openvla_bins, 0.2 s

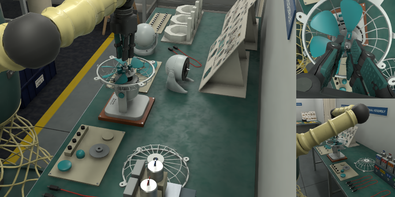R -81 -161 1287, 1 82 58, 73 39 -56, 15. Base. Camera 844, -1 -82 -57

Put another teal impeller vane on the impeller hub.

128 115 141 128 147 141 34 128 128 128
